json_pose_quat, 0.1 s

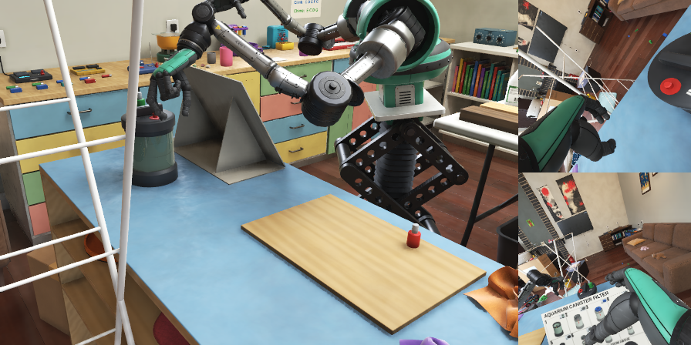R 521 -67 393, -14 85 -51, 97 22 12, 96, tips 15 -12 123, 21 106 124, 4 106 125, -13 107 122, -28 104 102. L 569 430 223, -18 28 -94, -83 -56 0, 37, tips 14 -21 124, 23 -72 126, 6 -73 125, -10 -40 66, -21 -39 59. Base. Camera 309 1463 526, 6 -92 -39, -100 -7 1
{"right": {"position": [0.521, -0.067, 0.393], "rotation": [0.355, -0.517, -0.697, -0.346], "gripper": 0.096, "thumb": [0.015, -0.012, 0.123], "index": [0.021, 0.106, 0.124], "middle": [0.004, 0.106, 0.125], "ring": [-0.013, 0.107, 0.122], "little": [-0.028, 0.104, 0.102]}, "left": {"position": [0.569, 0.430, 0.223], "rotation": [0.081, -0.869, 0.464, 0.149], "gripper": 0.037, "thumb": [0.014, -0.021, 0.124], "index": [0.023, -0.072, 0.126], "middle": [0.006, -0.073, 0.125], "ring": [-0.010, -0.040, 0.066], "little": [-0.021, -0.039, 0.059]}, "base": [0.000, 0.000, 0.000]}

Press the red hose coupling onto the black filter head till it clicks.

{"right": {"position": [0.520, -0.067, 0.393]}, "left": {"position": [0.522, 0.461, 0.208], "rotation": [0.074, -0.883, 0.438, 0.155], "middle": [0.006, -0.074, 0.125]}}
